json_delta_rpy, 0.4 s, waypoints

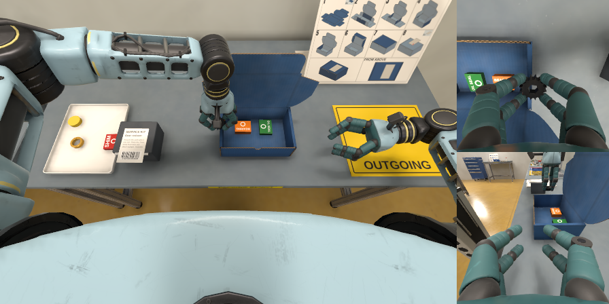R 358 -302 939, 0 94 -34, 100 0 0, 32, tips 19 -24 131, 19 24 131, -19 24 131, -19 -24 131. L 429 27 926, 0 1 -100, -1 100 1, 20, tips 19 18 130, 19 -18 130, -19 -18 130, -19 18 130. Base. Head 0 66. Camera 113 -2 1417, 41 0 -91, 0 -100 0

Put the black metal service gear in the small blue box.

{"right": {"position": {"x": -0.2, "y": 0.2, "z": 0.1}, "index": {"index_x": 0.0, "index_y": -0.1, "index_z": -0.1}, "middle": {"middle_x": 0.0, "middle_y": 0.0, "middle_z": -0.1}, "ring": {"ring_x": 0.0, "ring_y": 0.5, "ring_z": 0.0}}, "left": {"position": {"x": -31.6, "y": -160.8, "z": -12.8}, "rotation": {"roll": -0.7, "pitch": -0.2, "yaw": 0.0}, "grip": 0.05, "thumb": {"thumb_x": 0.0, "thumb_y": -10.1, "thumb_z": -3.7}, "index": {"index_x": 0.0, "index_y": 15.5, "index_z": -5.8}, "middle": {"middle_x": 0.0, "middle_y": 16.4, "middle_z": -6.2}, "ring": {"ring_x": 0.0, "ring_y": -16.2, "ring_z": -6.0}}, "base": {"forward": -0.2, "left": -0.1, "turn_left": 0.0}}
